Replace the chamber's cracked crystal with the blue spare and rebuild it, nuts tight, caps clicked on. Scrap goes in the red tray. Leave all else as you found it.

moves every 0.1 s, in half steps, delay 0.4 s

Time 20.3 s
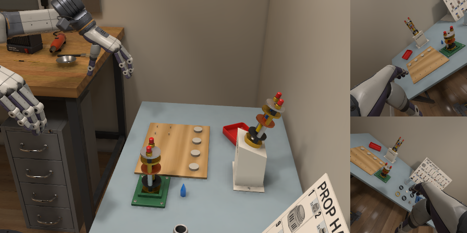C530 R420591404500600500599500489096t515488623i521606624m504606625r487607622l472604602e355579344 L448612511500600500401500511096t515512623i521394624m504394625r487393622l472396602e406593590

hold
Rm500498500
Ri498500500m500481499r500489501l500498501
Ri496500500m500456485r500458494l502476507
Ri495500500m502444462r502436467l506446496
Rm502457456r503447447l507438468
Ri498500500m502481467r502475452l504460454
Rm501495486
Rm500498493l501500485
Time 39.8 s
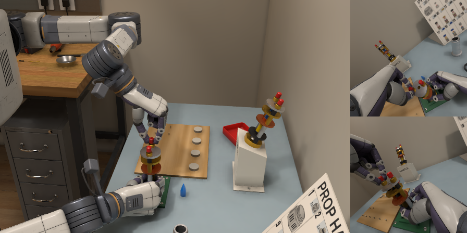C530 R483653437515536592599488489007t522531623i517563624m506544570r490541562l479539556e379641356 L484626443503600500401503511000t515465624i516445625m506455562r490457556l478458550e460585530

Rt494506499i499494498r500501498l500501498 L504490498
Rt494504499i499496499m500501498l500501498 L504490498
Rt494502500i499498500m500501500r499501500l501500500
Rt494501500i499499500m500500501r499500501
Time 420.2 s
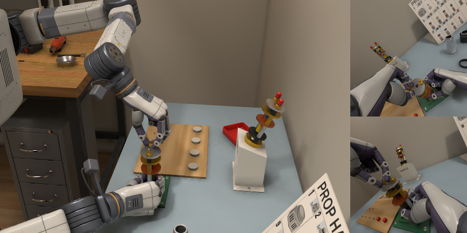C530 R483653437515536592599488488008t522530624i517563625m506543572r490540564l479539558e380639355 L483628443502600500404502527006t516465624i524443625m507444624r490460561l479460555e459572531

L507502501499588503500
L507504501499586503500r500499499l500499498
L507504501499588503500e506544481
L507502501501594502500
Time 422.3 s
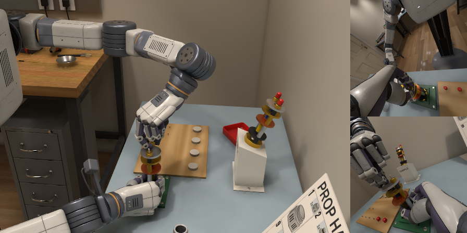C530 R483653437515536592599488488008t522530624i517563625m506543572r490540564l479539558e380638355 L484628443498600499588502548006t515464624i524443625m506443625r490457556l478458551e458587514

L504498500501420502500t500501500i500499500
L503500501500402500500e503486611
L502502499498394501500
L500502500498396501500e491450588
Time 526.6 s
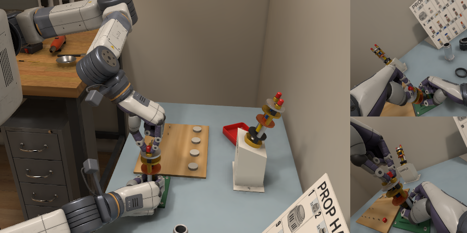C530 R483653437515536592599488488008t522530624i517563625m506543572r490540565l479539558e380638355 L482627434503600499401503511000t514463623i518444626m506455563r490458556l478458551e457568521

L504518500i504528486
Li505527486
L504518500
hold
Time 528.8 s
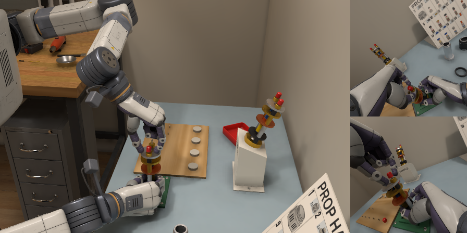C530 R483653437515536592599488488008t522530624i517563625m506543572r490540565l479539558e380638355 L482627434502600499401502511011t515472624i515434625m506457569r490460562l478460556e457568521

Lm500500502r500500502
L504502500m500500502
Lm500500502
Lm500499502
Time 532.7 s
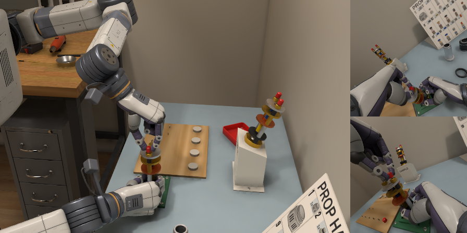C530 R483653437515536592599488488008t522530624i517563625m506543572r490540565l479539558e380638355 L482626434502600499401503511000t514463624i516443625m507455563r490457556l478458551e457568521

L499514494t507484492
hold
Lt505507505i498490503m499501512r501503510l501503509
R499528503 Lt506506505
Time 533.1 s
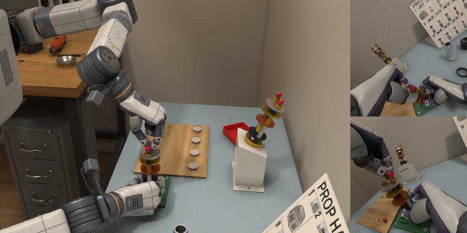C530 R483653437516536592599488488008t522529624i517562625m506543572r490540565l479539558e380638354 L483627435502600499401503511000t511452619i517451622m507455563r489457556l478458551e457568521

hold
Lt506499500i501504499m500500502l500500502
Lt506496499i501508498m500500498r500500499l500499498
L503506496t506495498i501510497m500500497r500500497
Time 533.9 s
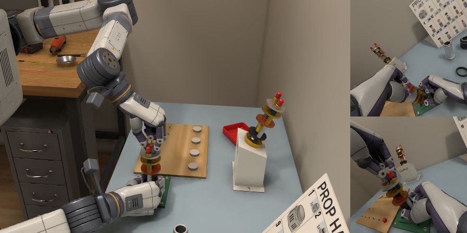C530 R483653437515536592599488488008t522530624i517563625m506543572r490540565l479539558e380638355 L483628435502600499401502511000t510456623i516443625m506456573r490460565l479461559e457568521

L505496504t504496499i501505498m500500497r500499498l501499498
L505496504t503499500i500502499m500500497l500499498
Lm500500499r499499499
Ll500500501
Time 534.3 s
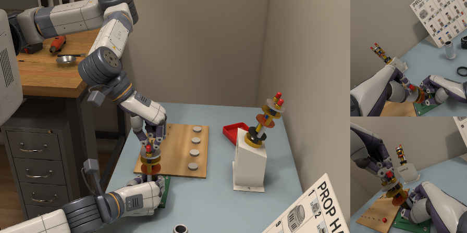C530 R483653437515536592599488488008t522530624i517563625m506543572r490540565l479539558e380638355 L483627436502600499401502511000t512456623i517446625m506456569r491460561l479461555e458568522

Li500501500m500500501r499500501l500500501
Lr500500501
hold
Lt502497499i500503499
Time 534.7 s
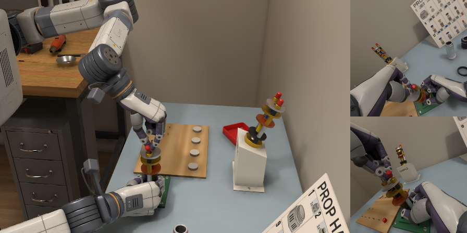C530 R483653437515536592599488488008t522530624i517563625m506543572r490540565l479539558e380638355 L483626437502600499401502511000t513457623i516446625m506456567r490459559l479460554e458567523

Li500504499r500500499
L504500500i500503499m500500499l501500499
L504494500t502498499i500502499m501500500l501500500
L504488500r500500501
L504484500m500500501r500500501
L504486498t502500500i500501500r500500501l500500501
L503488496t502506501i500495500m499500502r500500502l500500502
L501494493t502512501i499491500m500500502r500502503l500500503
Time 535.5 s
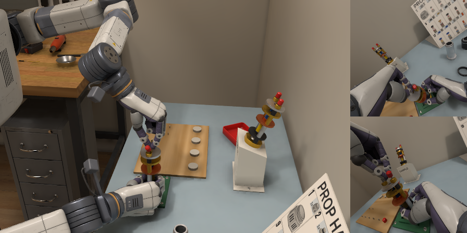C530 R483653437515536592599488488008t522530624i517563625m506543572r490540565l479539558e380638355 L483625437502600499401502511000t513457623i516446625m507456567r490459560l479460554e457567523

L502496490t501513501i499490501m500500502r500502504l500500503
L503502487i499493501m500500502r500501503
L503504487m500500502
L504506491t500501500m500500502r500499501l500501501
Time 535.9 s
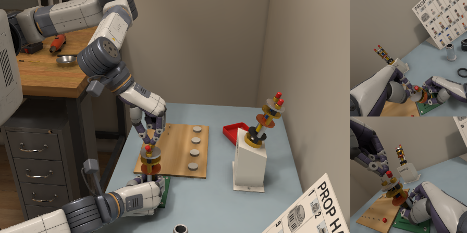C530 R483653437515536592599488488008t522530624i517563625m506543572r490540565l479539558e380638355 L482622436502600499401502511000t515462624i516442625m506456569r490459562l478460556e457565523

L504504495m500500502r500499501
Lm500500502
Ll501501501
Lm500500502
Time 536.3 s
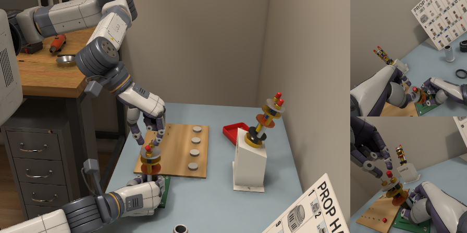C530 R483653437515536592599488488008t522530624i517563625m506543572r490540565l479539558e380638355 L482622434502600499401502511010t515471624i515436626m506456572r490460565l478460558e457566521

L504504498500502500500
L504504498502508499500
L504502498503518501500
L504502498501530502500
L504504498498538501500
L504504498500540500500e504504534
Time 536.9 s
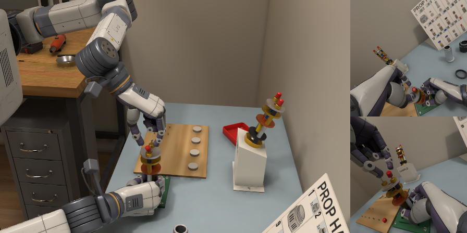C530 R483653437515536592599488488008t522530624i517563625m506543572r490540565l479539558e380638355 L482622434502600499401502512010t515471624i515435626m506456574r490460566l479461560e457566521

L505504497500540500500
L504504495500540500500
L504506498498538501500
L504506498499534503500
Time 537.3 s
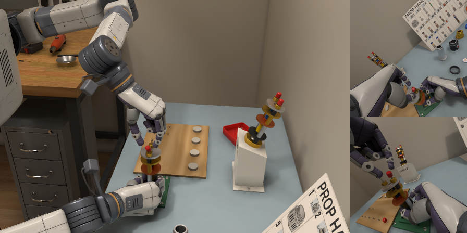C530 R483653437515536592599488488008t522530624i517563625m506543572r490540565l479539558e380638355 L482622434502600499405502533010t515471624i515435626m506456575r490460566l479461560e458567527

L504508498501526502500
L505510497500514500500
L504512498
L504512500
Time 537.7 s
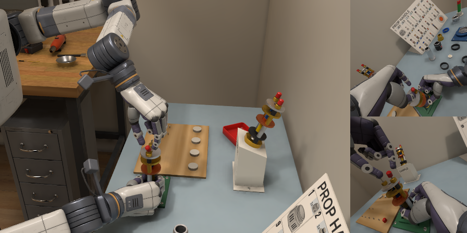C530 R483653437515536592599488488008t522530624i517563625m506543572r490540565l479539558e380638355 L482623433502600499418503557010t515471624i515435626m506456575r490460566l479461560e459569532

L504510500
L504508500
L504508500
hold
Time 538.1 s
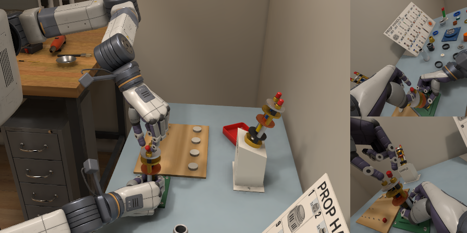C530 R483653437515536592599488488008t522530624i517563625m506543572r490540565l479539558e380638355 L482624433502600499423502564010t515471624i515435626m506456575r490460566l479461560e459571533

hold
Lt500497500i500503500
Lt500495500i500506500
Lt500495500
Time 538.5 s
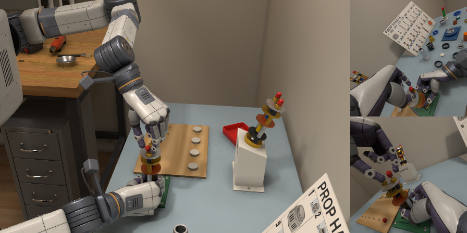C530 R483653437515536592599488488008t522530624i517563625m506543572r490540565l479539558e380638355 L482625433502600499423502564010t515471624i515435626m506456575r490460566l479461560e459572533

Lt500495500i501506500
Lt500496500i501506500
Lt500495500
Lt500497499i500505498m500500499
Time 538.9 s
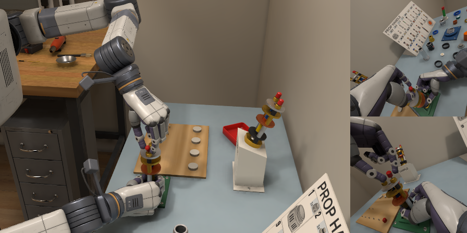C530 R483653437515536592599488488008t522530624i517563625m506543572r490540565l479539558e380638355 L482625433502600499423502564004t515467624i515440626m506456575r490460566l479461560e459572533

Lt500493497i501508496m500500497r500500497l500500498
hold
Lt501490497i502509497m500500497r500500497l501500497
Li501509498m500500497r500500497l501499497
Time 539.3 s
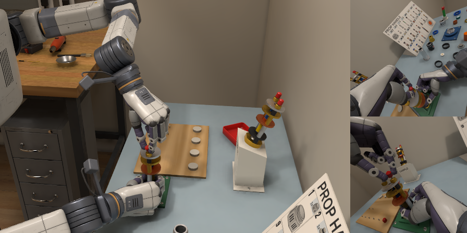C530 R483653437515536592599488488008t522530624i517563625m506543572r490540565l479539558e380638355 L482625433502600499423503564001t515465625i516442627m506456575r490460566l479461560e459572533

Lm500500497r500500497
hold
Lt501492498m500500497r500500497l500500498
L506502499499500503500
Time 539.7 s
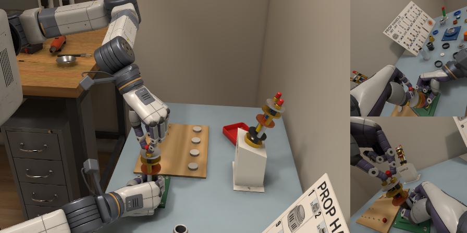C530 R483653437515536592599488488008t522530624i517563625m506543572r490540565l479539558e380638355 L482625433502600499423502564000t515464624i516443626m507456571r490460562l479461557e459572533

L506502499495500507500
L507502501488500511500m500500497r500499499l500499499e501508520
L507502505481500516500
L507502505479500520500
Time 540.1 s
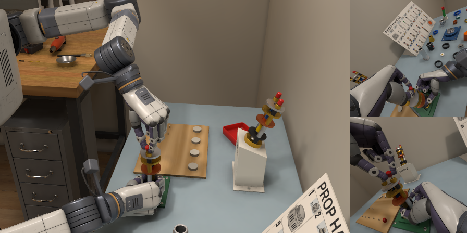C530 R483653437515536592599488488008t522530624i517563625m506543572r490540565l479539558e380638355 L482625433502600498423502564000t515465624i516443626m507456567r490460559l479460554e459572533

L510504506476500523500r499499499l500499499
L512504505474500524500
L510504506474500524500
L509506504474500524500
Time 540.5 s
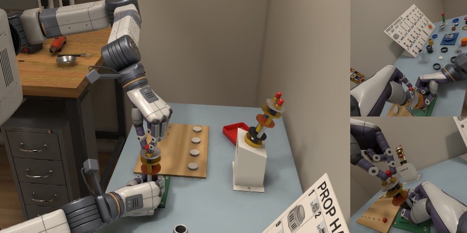C530 R483653437515536592599488488008t522530624i517563625m506543572r490540565l479539558e380638355 L482625434494599489423502564000t515465624i516443626m507456565r491459558l479459553e459573537

L509506504476500523500
L509506504475500522500
L509506504479500520500
L508508503483500515500
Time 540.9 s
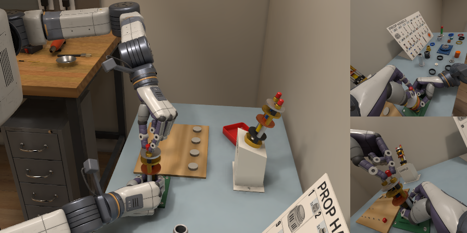C530 R483653437515536592599488488008t522530624i517563625m506543572r490540565l479539558e380638355 L482625434476593471423500563000t515465624i516443626m507456565r490458558l478459552e459583546

L504508500491500509500
hold
L504506498
hold
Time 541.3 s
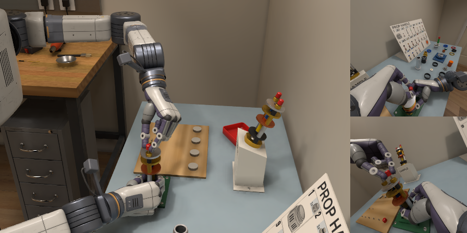C530 R483653437515536592599488488008t522530624i517563625m506543572r490540565l479539558e380638355 L483625435465583458423500563000t515465624i516443626m507456565r490458558l478459552e458591550

hold
hold
L504504500
L504506500
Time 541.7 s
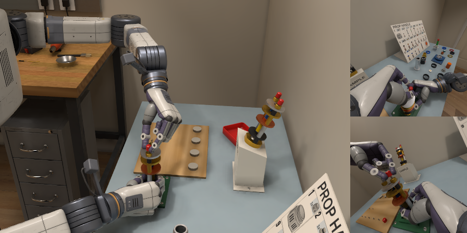C530 R483653437515536592599488488008t522530624i517563625m506543572r490540565l479539558e380638355 L483626434464582456423499563000t515465624i516443626m507456565r490458558l478459552e458592551

hold
Lt501494499i501507498
Lt500498499i500502499
Lt500501500i500499500
Lt500503500i500497500
Lt500505500i499495500
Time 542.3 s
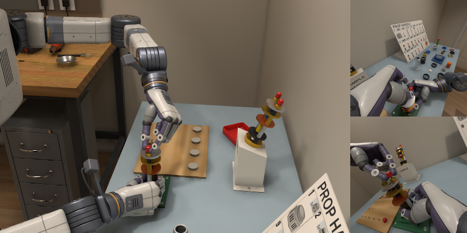C530 R483653437515536592599488488008t522530624i517563625m506543572r490540565l479539558e380638355 L483626434464582456423499563000t515465625i516443626m507456565r490458558l478459552e458592551

Lt500508500i499491499m500501503r500500503l500501502
Lt500504500i499494500m500502504r500500504l501503503
Li500497500m500501507r500501503l501502504
Lr500500502l501502503
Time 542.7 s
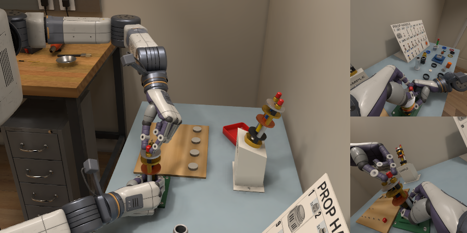C530 R483653437515536592599488488008t522530624i517563625m506543572r490540565l479539558e380638355 L483626435464582456423499563004t515468625i516440626m507456565r490458558l478459552e458592551

L502502499502494495500m500499504r500500502l500500502
L499500498507486487500m500500502r500500502l500500502
L496498497515478481500m499500502r500500502
L498498496522474482500m499500502r500500502l500500502e505450479
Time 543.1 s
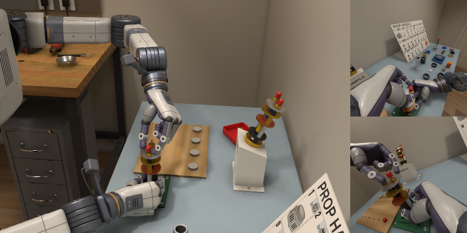C530 R483653437515536592599488488008t522530624i517563625m506543572r490540565l479539558e380638355 L483626435464582456423499563011t515472625i515434626m507457571r490459561l479461556e458592551

L500496496525470483500r500500502
L500496496528468484500m500499501
L500498496528466484500r500501501l501500501
L499500494530466485500r500501501e501448432
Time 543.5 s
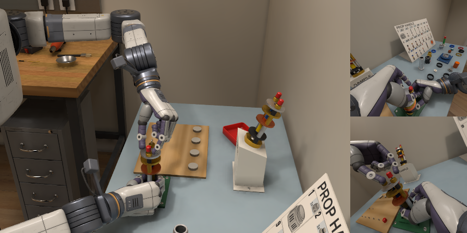C530 R483653437515536592599488488008t522530624i517563625m506543572r490540565l479539558e380638355 L482626435478589460415503553011t515472625i515435626m506457573r490459564l478461558e459586549

L501502493529468487500
L501502493530470489500
L502502495528474493500
L502504495524478494500
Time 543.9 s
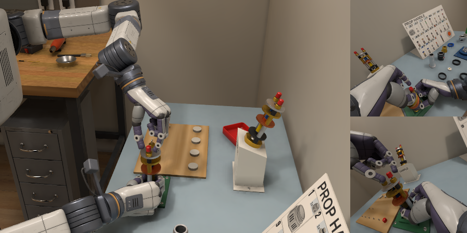C530 R483653437515536592599488488008t522530624i517563625m506543572r490540565l479539558e380638355 L482625434496597475406505533011t515472625i515435626m506456574r490460566l479461559e459577539

L504504495516482496500
L503504496513488498500
hold
hold
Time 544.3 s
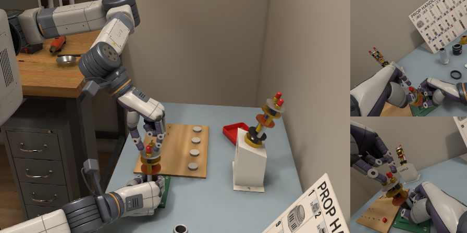C530 R483653437515536592599488488008t522530624i517563625m506543572r490540565l479539558e380638355 L482625434505600493402506516011t515472625i515435626m506456574r490460566l479461560e458570525

hold
L506504499
Lt500494500i500507500
hold
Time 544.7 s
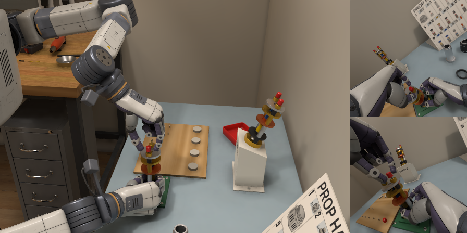C530 R483653437515536592599488488008t522530624i517563625m506543572r490540565l479539558e380638355 L482625434507600499401507511011t515472625i515435626m506456574r490460566l479461560e458569520

Lt500494500i501507500
Lt500495500i501508500
Lt500495500i501507500
Lt500496499i501506498
Lt501491497i502509496m500500497r500500498l500499498
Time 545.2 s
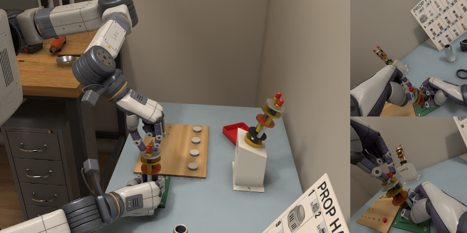C530 R483653437515536592599488488008t522530624i517563625m506543572r490540565l479539558e380638355 L482625434507600499401507511003t515467625i516441626m506456574r490460566l479461560e458569520

Lt501486495i502513494r500500497l501500497
Lt502486495m500500497
Lt502485495i502514495m500500497r500500497l501500497
Lm500500497r500500497
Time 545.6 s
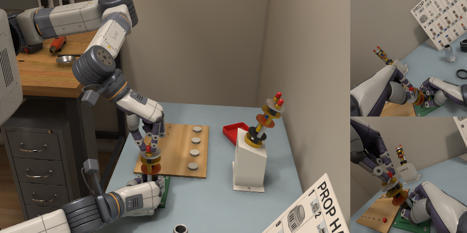C530 R483653437515536592599488488008t522530624i517563625m506543572r490540565l479539558e380638355 L482625434507600499401507511001t515466625i516443626m506456574r490460566l479461559e458569520

Lm500500497l500500498
Lt502486496m500500497r500500497l500500498
hold
L505502497503500501500t503480493i503520492m500500497r500499497l500499498
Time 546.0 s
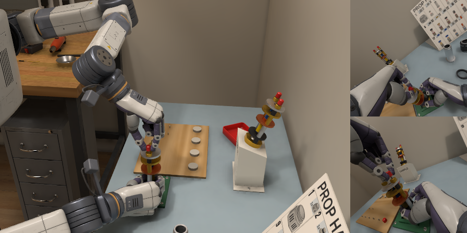C530 R483653437515536592599488488008t522530624i517563625m506543572r490540565l479539558e380638355 L482625434507600499401507511000t515464624i516444626m506456570r490460562l479461556e458569520

L505504497507500501500t504477491i504523490m500500497l500499498
L505506497509500500500t504476490i504524489
L504506498m500499497r500499498l500499499
Ll500499499
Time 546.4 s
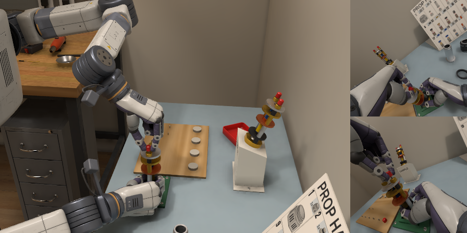C530 R483653437515536592599488488008t522530624i517563625m506543572r490540565l479539558e380638355 L482625434506600500401506511000t515464625i516444626m506456567r490460559l479461553e458569520

hold
Lr499498499l500499499
hold
hold
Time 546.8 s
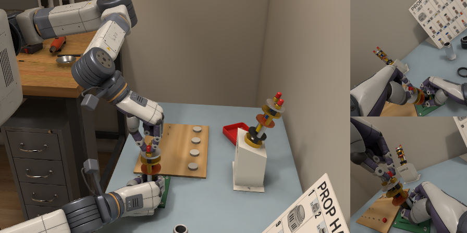C530 R483653437515536592599488488008t522530624i517563625m506543572r490540565l479539558e380638355 L482626434507600504401506512000t514463624i517444626m506455563r490459557l478459552e457569518

L504504500
L504508500t506477491
L504514500
L504516498
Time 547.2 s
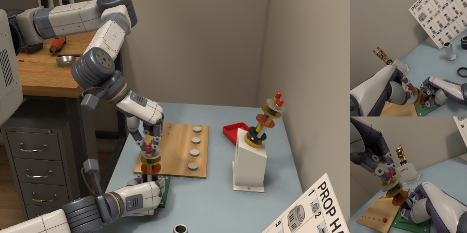C530 R483653437515536592599488488008t522530624i517563625m506543572r490540565l479539558e380638355 L482626434507600504401506512000t514463624i517444626m506455563r490457556l478458551e457569518

L504518498
hold
hold
hold
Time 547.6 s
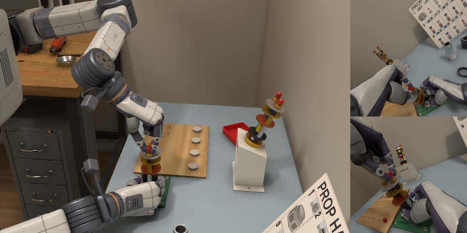C530 R483653437515536592599488488008t522530624i517563625m506543572r490540565l479539558e380638355 L482626434507600503401507511000t514463624i517444626m506455563r490457556l478458551e457569518

L504510500t507480492i503520491
L504504500t505486495i501515494
L504504500t501495499i501505499
Lt497501500i501499500
Lt497503500i501497500
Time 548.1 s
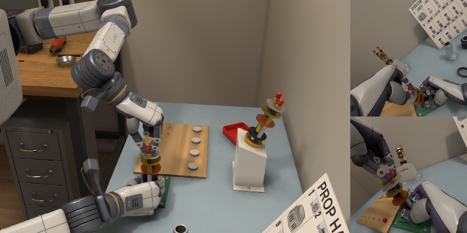C530 R483653437515536592599488488008t522531624i517563625m506543572r490540565l479539558e380638355 L482626434507600503401507511000t515463624i516444626m506455563r490457556l478458551e457569518

Lt499504500i501496500
Lt500507499i499493499m500502503r500502504l501502504
Lt501504499m500501503r500501504l500501503
Lt501502500i499497500m500501508r500502507l501502506
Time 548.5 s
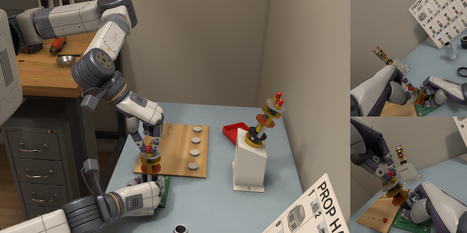C530 R483653437515536592599488488008t522530624i517563625m506543572r490540565l479539558e380638355 L482626434507600503401506512002t514466625i517442626m506455563r490457556l478458551e457569518

L504502498500500500500m500500505r500500504
L504498498500500496500i499501500r500500504l500500503
L504494498498500492500m500500502r500500502l500500502e497488499
L504492498499500494500m500500502r500500502e496486497
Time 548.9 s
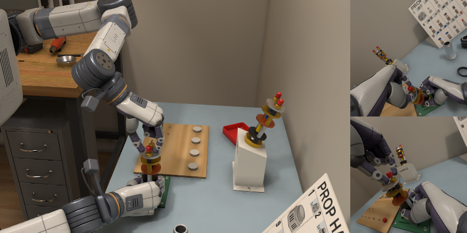C530 R483653437515536592599488488008t522530624i517563625m506543572r490540565l479539558e380638355 L482627434507600503401506512010t515471624i516436625m506456565r490458559l478460554e457569518

L504494500m500500502
Lm500500502r500500501l501500501
Lm500500502r500501501
Lm500500502l501500501
